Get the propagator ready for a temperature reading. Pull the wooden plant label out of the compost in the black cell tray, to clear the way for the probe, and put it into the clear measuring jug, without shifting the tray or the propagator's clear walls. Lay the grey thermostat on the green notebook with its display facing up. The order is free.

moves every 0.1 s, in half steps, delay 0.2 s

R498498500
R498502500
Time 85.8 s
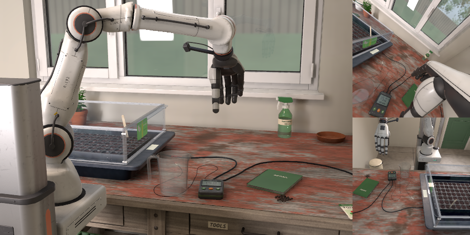C512 R537570621500600500527500596136t521485675i530648677m506649678r482650673l460647646e433499565

R496506500
R496512500500498500500
R496518500
R494528501500498500500
R490536503500496500500
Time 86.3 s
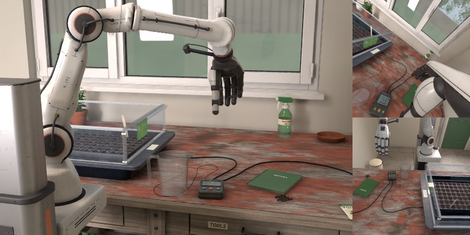C512 R537572622500600500526500597136t521485675i530648677m506649678r482650673l460647646e433499565

R490544503500494500500
R490550503500494500500
R490556505500496498500
R488560505500496498500
R487566505500494500500
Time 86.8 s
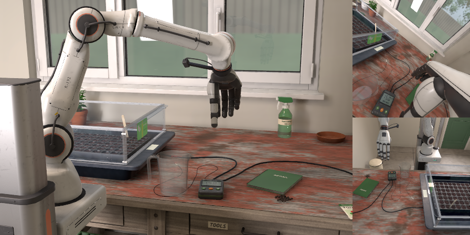C512 R535584622500600500522500598136t521484675i530648677m506649678r482650673l460647646e434500566

R488570503502494500500
R490572503502494500500
R490572503500496500500
R490574505500496500500
R490572503500496498500
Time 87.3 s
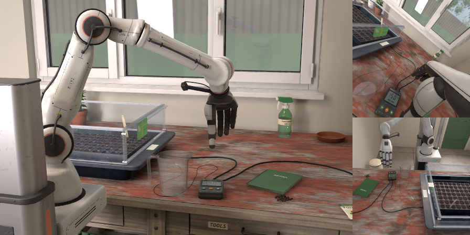C512 R533604624499600501517500599136t521484675i530648677m506649678r482650673l460647646e438501567

R490572501500496498500
R490566501
R492562501502498500500
R494558501
R494552501500498498500
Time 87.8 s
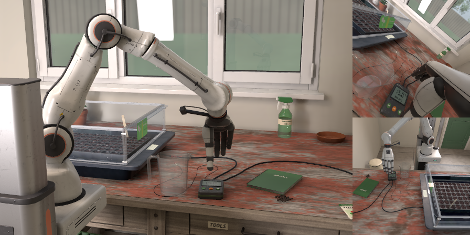C512 R531624625500600500513500599136t521484675i530648677m506649678r482650673l460647646e445505569

R494546501
R496536500
R496530500
R496520500
R496512500
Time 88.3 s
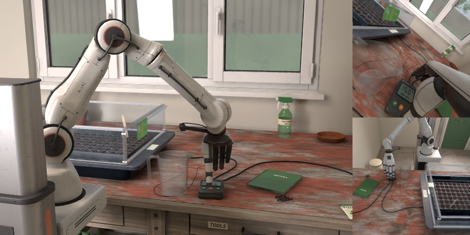C512 R530637625500600500512500599136t521484675i530648677m506649678r482650673l460647646e452509571

R498506500
hold
hold
hold
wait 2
R496496498
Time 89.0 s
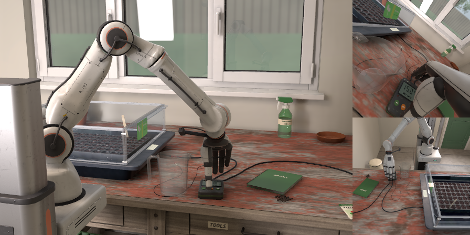C512 R530640625500600500512500599136t521484675i530648677m506649678r482650673l460647646e453510571

hold
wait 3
R498502500
R498504500
R498508500
R498510500
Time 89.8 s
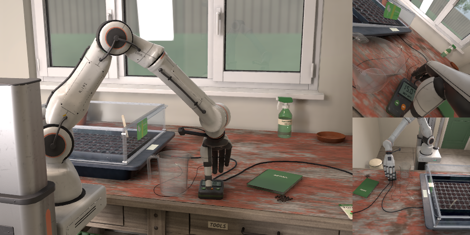C512 R529640625500600500512500599136t521484675i530648677m506649678r482650673l460647646e453509571

R498510498
R498508498
R498510500
R498510500
R498510500
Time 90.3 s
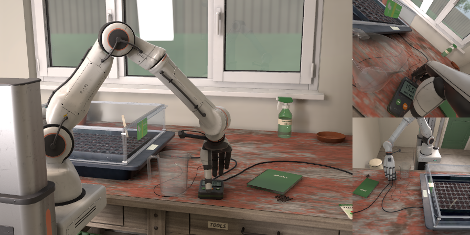C512 R529642625500600500512500599136t521484675i530648677m506649678r482650673l460647646e454510572

R498510500
R498510500
R500508498
R498508498
R498508498
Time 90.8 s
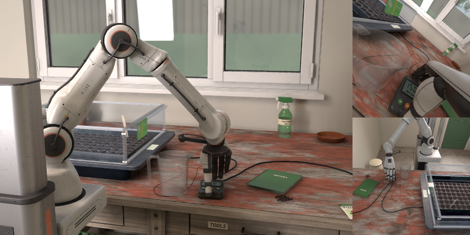C512 R529646625500600500512500599136t521484675i530648677m506649678r482650673l460647646e456512572

R498506500
R500502500
hold
hold
Rm500499500
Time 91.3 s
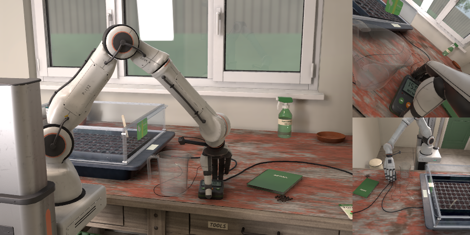C512 R529648625500600501512499599136t521484675i530648677m506649678r482650673l460647646e457513572

Rt500506501i500494501m500494500r500494500l500496502
Rt500511501i500489501m500488500r500488500l500492504
Rt500508501i500488500m500487500r500488500
Rt500501501i500496500m500494501r500495500
Rt500501500m500499500r500496500l501497502
Rt500514502i500495501m500497500r500499500l501495503
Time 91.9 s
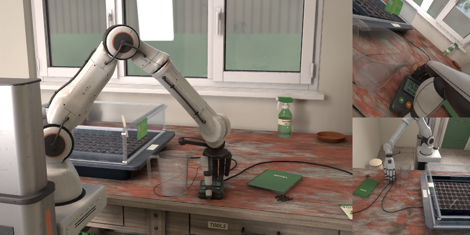C512 R529648625500600501512500599126t521491676i530638678m506639677r482638673l460640650e457513572

Rt500523502i500490501m500495500r500498500
Rt500528503i500486502m500493501r500496501
Rt500527502r500496501
Rm500493500
Rr500497500
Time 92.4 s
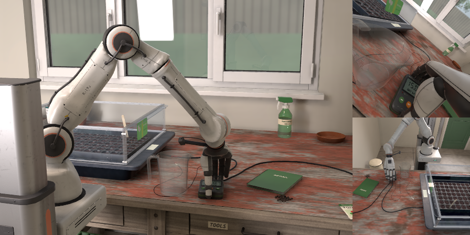C512 R529648625500600501512499599123t522494677i530638678m506639678r482638673l461633653e457513572

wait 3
R498494500
R498488500
R500482500
R502478500
R504472502
R510468503500502500500
R517464504500504500500
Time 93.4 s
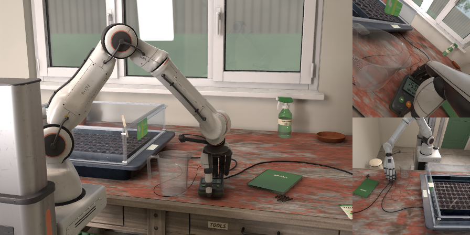C512 R530645625500600500512500599123t522495677i530638678m506639678r482639672l461633653e456512572

R521466508500504500500
R525468509500506500500
R533470511500508500500
R538472512502508500500
R544474515502510498500
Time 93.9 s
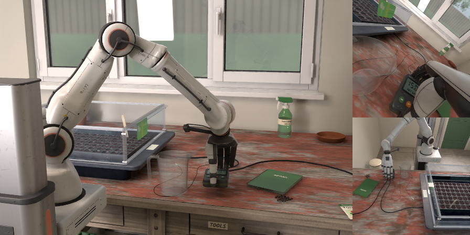C512 R535637627500600500516500599123t522495677i530638678m506639678r482639672l461632653e455511572

R546478517500512498500
R550480519500512498500
R552484519502512498500
R554488520502514498500
R554490520500514498500
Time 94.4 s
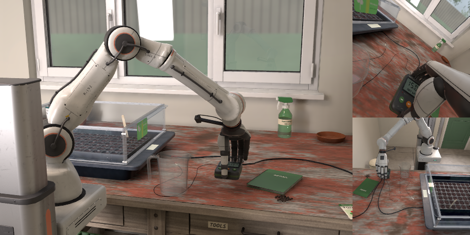C512 R548631631499600500525500597123t522495677i530638678m506639678r482639672l461632653e459514574

R556492520502514496500
R556494518502514496500
R556496518502514498500
R556498520502512498500
R554500520502512496500
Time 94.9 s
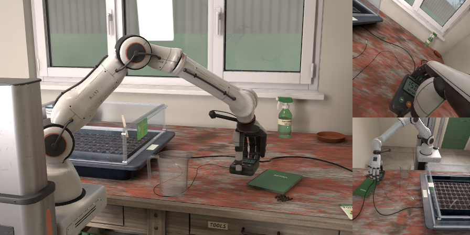C512 R564630637499600500538500593123t522495677i530638678m506639678r482639672l461632653e466521577

R551502521502512496500
R550504519500512496500
R548506515500512496500
R544508513502510496500
R542510514502510496500
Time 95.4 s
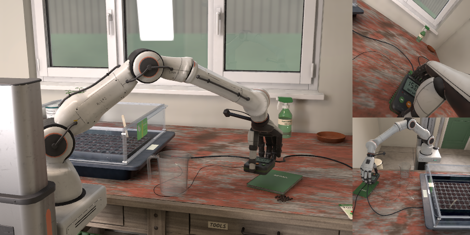C512 R579631642498600500548501588123t522495677i530638678m506639678r482639672l461632653e475532581

R536514512502508496500
R529516511502506496500
R523516508
R519516506502504498500
R513514505502504498500
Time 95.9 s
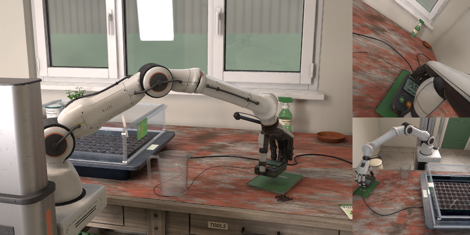C512 R590636646499600500554501584123t522495677i530638678m506639678r482639672l461632653e482544584

R508512503
R504508502
R502504500
R500498500
R500496500500502498500
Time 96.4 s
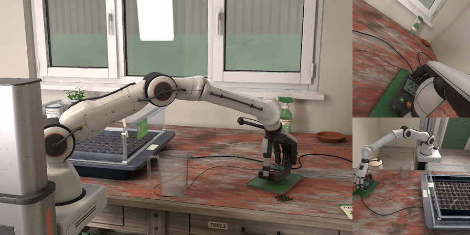C512 R594640647499600500556500583123t522495677i530638678m506639678r482639672l461632653e484550585

hold
R498496498
hold
hold
hold
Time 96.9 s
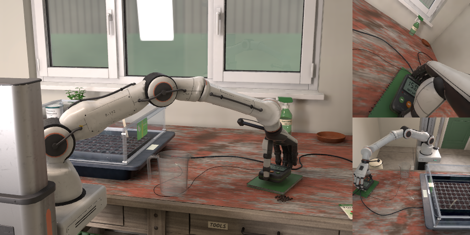C512 R594641648500600500556500583123t522495677i530638678m506639678r482639672l461632653e484551585

hold
R498500498
R498504498
R498506498
R498504500
R498504500
R498504498
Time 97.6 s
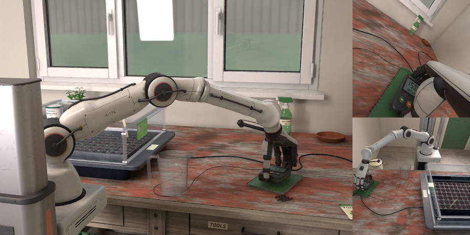C512 R594642647500600500556500583123t522495677i530638678m506639678r482639672l461632653e484551585

R498504498
R500504498
R498504500
R498502498
R498496498
